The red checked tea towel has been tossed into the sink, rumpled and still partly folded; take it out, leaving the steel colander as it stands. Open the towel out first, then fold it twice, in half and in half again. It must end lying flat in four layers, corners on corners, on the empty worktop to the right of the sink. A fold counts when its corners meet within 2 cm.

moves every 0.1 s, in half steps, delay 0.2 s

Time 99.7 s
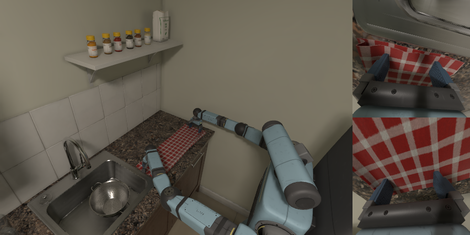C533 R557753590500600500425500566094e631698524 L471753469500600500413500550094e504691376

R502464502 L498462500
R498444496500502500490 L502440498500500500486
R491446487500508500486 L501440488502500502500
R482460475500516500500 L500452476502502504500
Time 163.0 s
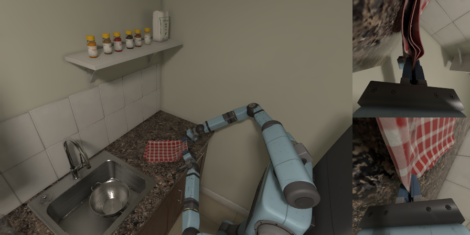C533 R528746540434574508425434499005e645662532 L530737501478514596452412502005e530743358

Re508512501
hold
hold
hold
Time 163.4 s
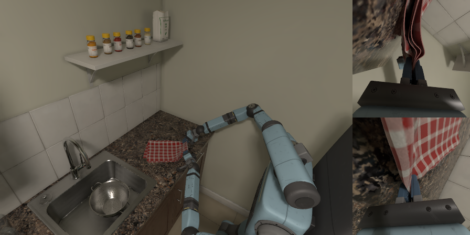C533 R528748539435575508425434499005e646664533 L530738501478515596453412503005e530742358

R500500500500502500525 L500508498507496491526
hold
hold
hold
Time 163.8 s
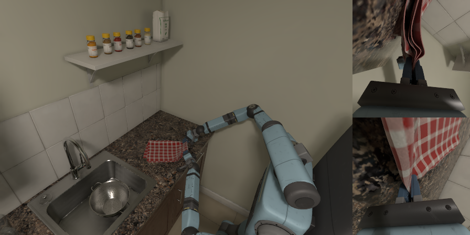C533 R528748539434575509425434500019e646664533 L530738501478515596453412503017e530743358

hold
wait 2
R502500502500500496500 L504506494
R506498502499498492500 L507506491
R512492501499500488500 L513506485
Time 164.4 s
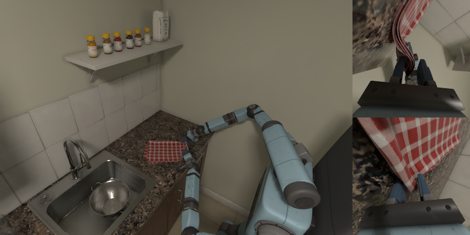C533 R528748539435575509424435500030e646664533 L530738501478515596453412503031e530743358

R518488501499500482500 L520506478
R524484500500500478500 L524504474
R522480500500500476500 L526504472
R518472501500500474500e490466497 L526502468
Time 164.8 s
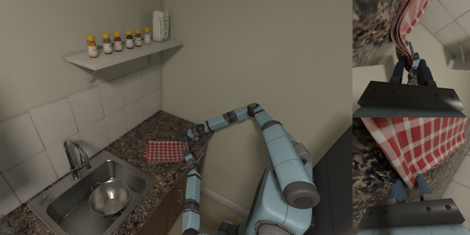C533 R532746540443582508418443500030e646660532 L533737498478514597453412502031e532746355

R510460501500500474500 L523498464
R506446500500500474500 L523492460
R506440500500500474500 L523486460
R502448500500500478500 L520490466
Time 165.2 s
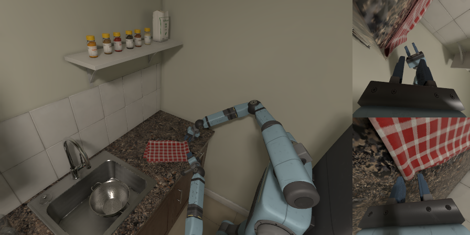C533 R535738540460591508408460500030e644653532 L539737491477513596451413500031e535751348

R500464500501500484500 L514494477500500500500
R500480500 L507496487
R500492500500500496500 L504498496
hold
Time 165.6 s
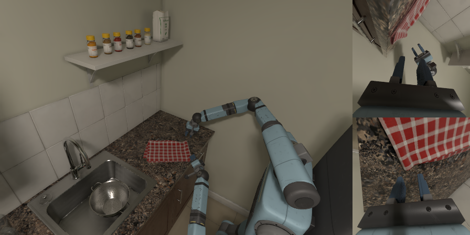C533 R536728540473596509404473499030e642649531 L542735484477513596450413500031e535753344

hold
R496500498500502502536 L498500498
R485494491496506502500 L497488488
R472486480490510501500 L496474476
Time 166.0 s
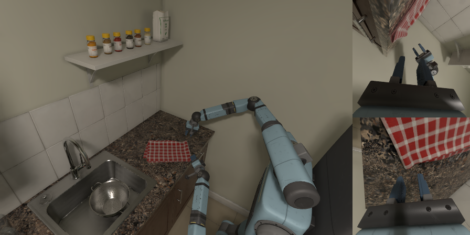C533 R536727540474596508403474500030e641648531 L543735484477513596450413500031e535753344

R451476463486516501500 L491456461
R436470453480520503500e447492488 L488440447
R428466445478522504500e441490484 L488434439
R428464445478524504500e441492482 L489432439
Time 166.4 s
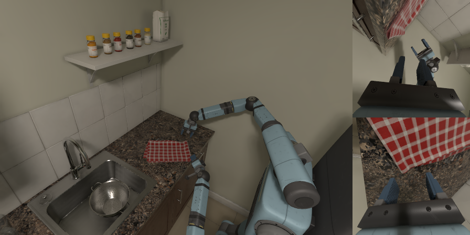C533 R528724534474596503404473511066e633647529 L541728477477513596450413500031e529751339

R428466445478526502500e440496480 L488430439
R426466445478524502500e440498478 L486432439
R426470445480524501500e434496475 L482438439
R426474445482522497500 L477444437
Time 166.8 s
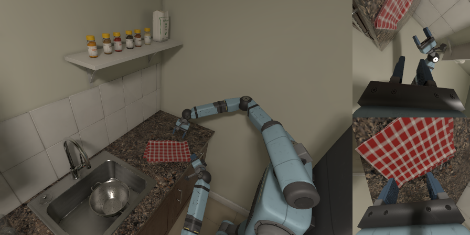C533 R512716522471595492409476533066e620646525 L539713464477513596450413500031e519748332

R424476443484522495500 L473448436e453472457
R424478443484520495500 L471450436
R424478443484520495500 L471452436
R426478443483522493500 L471450436
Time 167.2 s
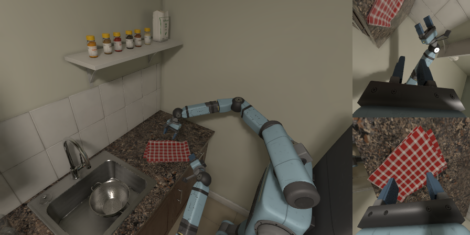C533 R495710510472594483416484552066e604646517 L534700449477513596450413500031e510742323

R426478443485520493500 L473452436
R428480447486518495500 L474454440
R445486458490516497500 L479464453
R464490473494512498500 L486476469
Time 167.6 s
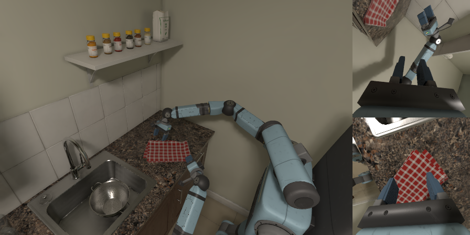C533 R478705497473593476424495565066e588648506 L527690435477513596450413500031e502735312

R483494489496506498500 L493488484
R494498496
hold
hold
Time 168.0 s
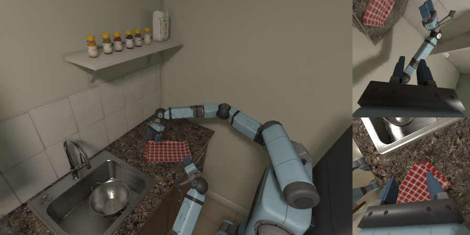C533 R471703492473593473429500571066e583649501 L525685429477513596450413500031e499732308

hold
R500508500 L500506500
R500520502e500512500 L500518500e498516498
R500532502e500526500 L500532500e496532500
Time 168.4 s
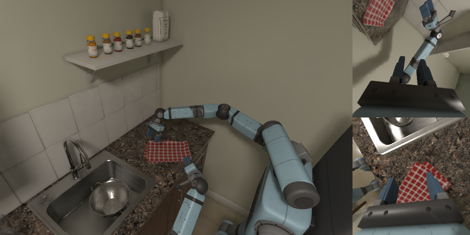C533 R471704492473593473429500571066e583650501 L525686429477513596450413500031e499733308

R500542500e500540500 L500542500e500542500
R500550498e500544502 L500550502e504546496
R500548500e500542500 L500548500e504544496
R500544500e500542500 L500544500e502542498
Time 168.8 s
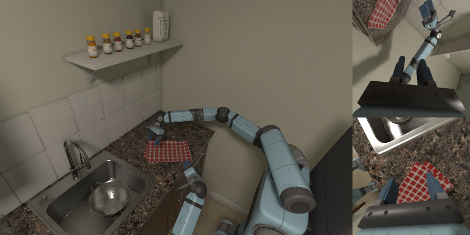C533 R471713492473593473429500571066e583657501 L525695429477513596450413500031e500741307

R500538500e500540500 L500538500e498538500
R500538500e500540500 L500538500e498538502
R500538500e500540500 L500538500e500540500
R500540500e500540500 L500540500e502540500
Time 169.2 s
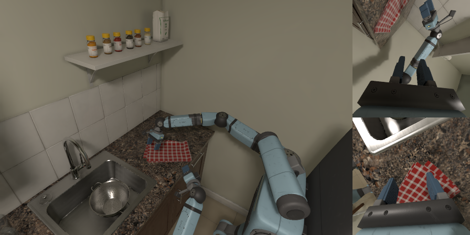C533 R471722492473593473429500571066e583667501 L525704429477513596450413500031e500750307

R500540500e500538500 L500538500e500540500
R500538500e500538500 L500538500e498538502
R500540500e500540500 L500540500e500540500
R500538500e500540500 L500540500e500540500
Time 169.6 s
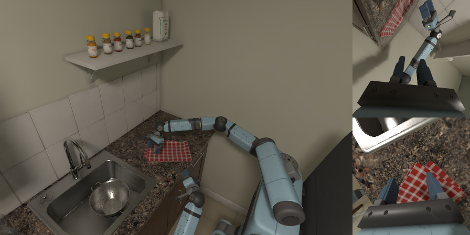C533 R471731492473593473429500571066e583675501 L525713429477513596450413500031e500759307

R500540500e500540500 L500540500e500540500
R500534500e502536500 L500534500e498536502
R500524500e502530500 L500524500e494530506
R500510500 L500510500e494516506
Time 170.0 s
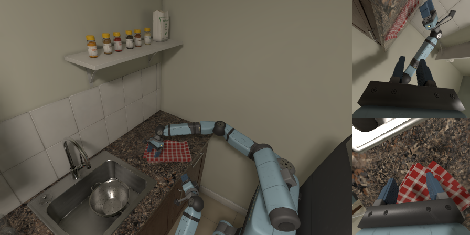C533 R471740492473593473429500571066e583684501 L525721429477513596450413500031e500767307

R500502500
hold
hold
hold
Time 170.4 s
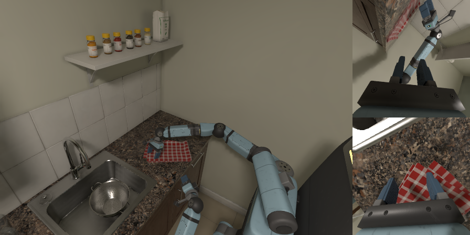C533 R471740492473593473429500571066e583686501 L525722429477513596450413499031e499769308

R495508492
R491512483
R484520471498498498500
R481528463496498496500
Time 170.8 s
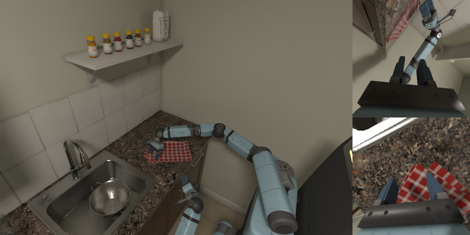C533 R470742490473593473429500571066e582687500 L525723429477513596450413500031e499769308

R481532465498498496500
R484528473
R491522483
R495514490
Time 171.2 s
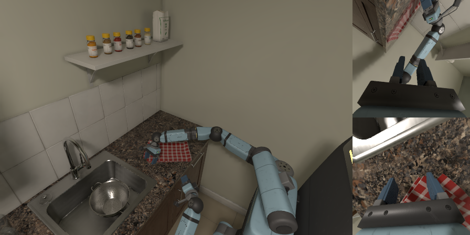C533 R466748483476593471428503570066e576691495 L525723429477513596450413500031e499769308

R498506498
R500502500
hold
hold
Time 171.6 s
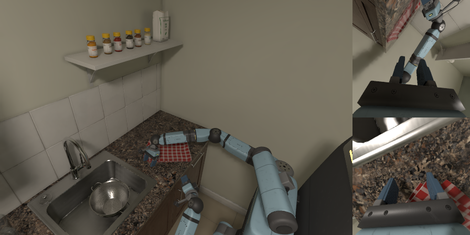C533 R466750482476593471428503570066e576692494 L525723429477513596450413500031e499769308

hold
R500504500
R500506500
R500508500
R500508500
R498510502
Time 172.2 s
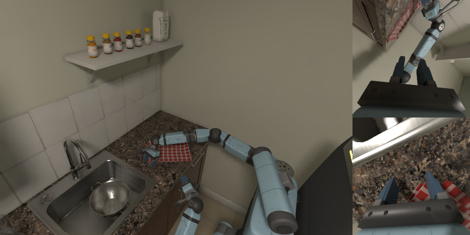C533 R466751482476593471428502570066e576693495 L525723429477513596450413500031e499769308

R494512504498500498500
R492512507
R489512511
R487512511
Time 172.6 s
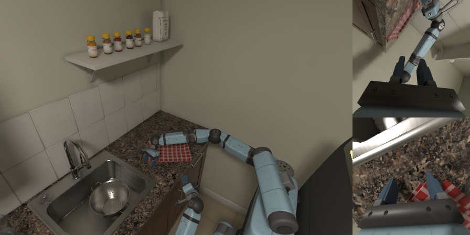C533 R465751483475593471428503570065e575694494 L525722429477513596450413499031e499769308

R487512513
R487510513
R489510511
R491510509
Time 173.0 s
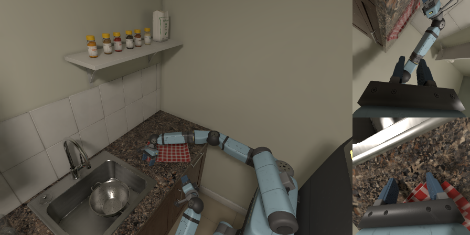C533 R462751485476593471428503570065e572696490 L525722429477513596450413499031e499770308

R492510507
hold
hold
hold
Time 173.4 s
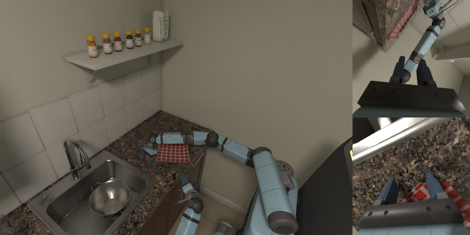C533 R461751487476593471428503570065e571697488 L525722429477513596450413499031e499769308

R500496502
R502488504
R507476510500504498500
R515466517502508496528
R530470530506516494500
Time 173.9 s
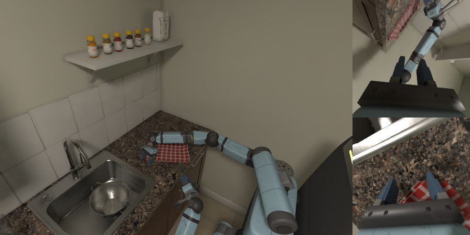C533 R461748488476593472429503570066e571695489 L524723429477513596450413500031e499770308

R543484541507524489500
R550490549507528485500
R552492548509530485500
R554492548509532485500
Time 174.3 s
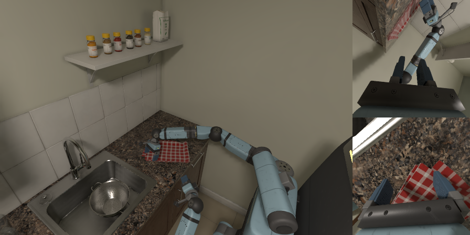C533 R470744496479596480442505581094e579688497 L525723429477513596450413500031e499769308

R554492550509532483500
R554494550509532483500
R554496550509530485500e529466518
R556504548509532485500
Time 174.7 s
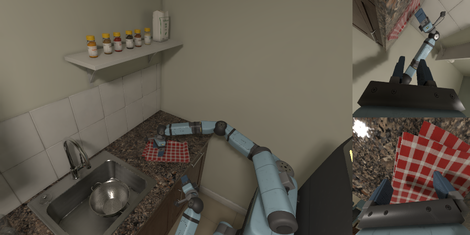C533 R482742507487599491464504593094e586681503 L525723429477513596450413500031e499769308

R556510548507532485500
R551518544505530486500
R547524541503528488500
R532528526503518492500
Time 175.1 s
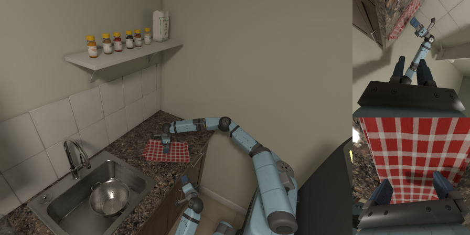C533 R494744517496600498488502599094e593676507 L525723429477513596450413500031e499770308

R517530515502510496500
R506528504e503522510
R502522502e503524510
Re500516506
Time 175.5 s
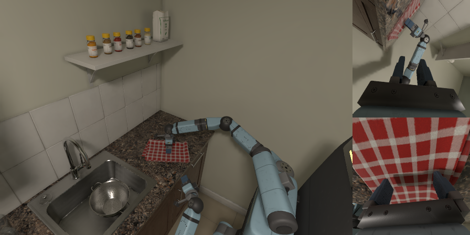C533 R499750521500600499498501600094e595679510 L525723429477513596450413500031e499769308

R500502500
hold
hold
hold
R500502500
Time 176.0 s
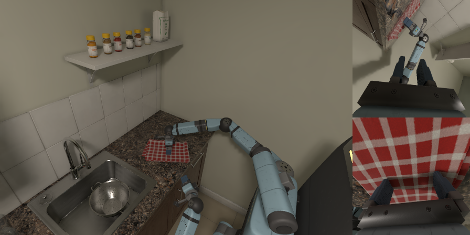C533 R499752521500600499497501600094e595681511 L525723429477513596450413500031e499770308

R500504500
R500508500
R500508500
R500506498500494500500
R500508496500486498500
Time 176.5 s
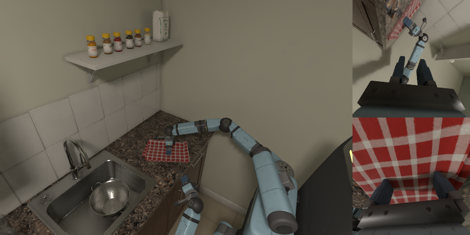C533 R499753521500600500498500600094e595681511 L525723429477513596450413500031e499769308

R499508492500476498500
R497508488500468500500
R499508486500464500500
R499508486498464500500
